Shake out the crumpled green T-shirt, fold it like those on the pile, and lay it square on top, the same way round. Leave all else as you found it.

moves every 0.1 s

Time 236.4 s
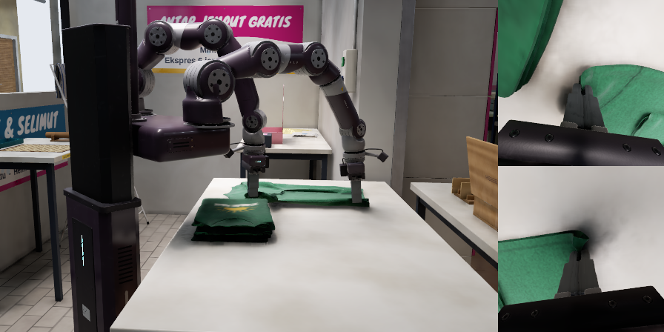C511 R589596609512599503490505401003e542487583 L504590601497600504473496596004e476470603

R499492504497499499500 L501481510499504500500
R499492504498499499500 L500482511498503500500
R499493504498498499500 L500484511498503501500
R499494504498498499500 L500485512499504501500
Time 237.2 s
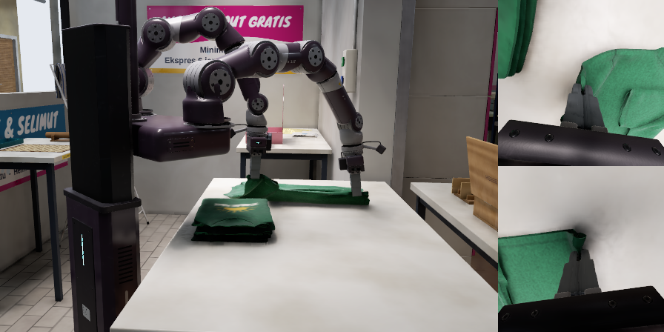C511 R589592612514599499493500400003e540485586 L506579611496600500485499599004e473461611

R499495506500500499500 L501490517500506501500
R500495507 L501491518500506501500
R500496507 L501492519501507501500
R500497507 L502492520501507501500
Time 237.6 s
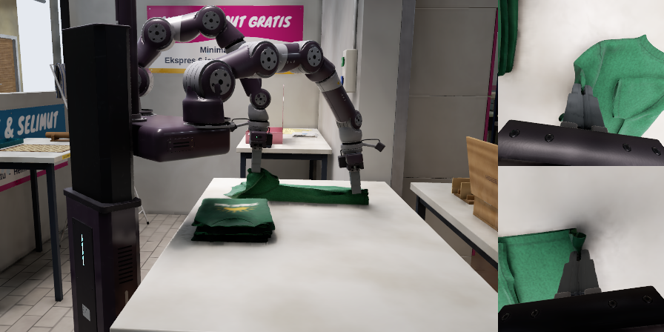C511 R590590615515599499493500400003e539485587 L507575619494600500496499600004e472459616

R500497507 L502493520500507501500
R499498507500500499500 L501495520500506501500
R499498507 L501497519500506501500
R500498506 L501497519500506500500
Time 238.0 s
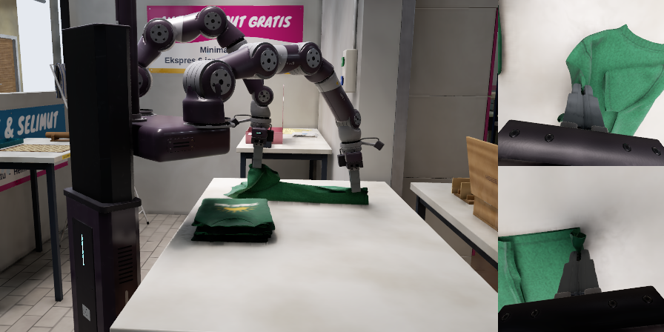C511 R590589618516599499493500400003e539486589 L508574627493600500505500600004e472459621

R500499506 L501499519500506500500
R499500506500500499500 L502501519500506500500
R499500507 L502503519500506500500
R500500507 L501504519500505499500
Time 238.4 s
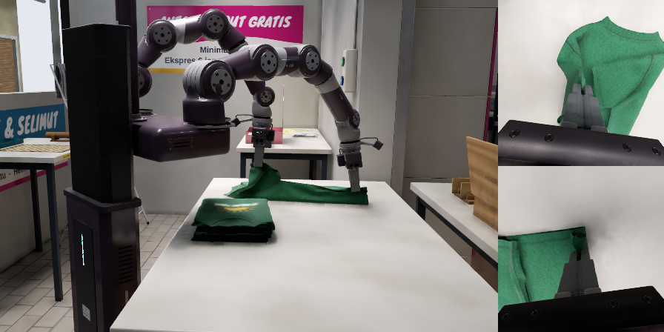C511 R590590621516599498493500400003e538488590 L509575635493600500514501599004e472460626

R500500506 L501504519500505499500
R500500506 L501505520501505499500
R499501506500500499500 L501506519501506499500
R499501506 L502507518500506499500
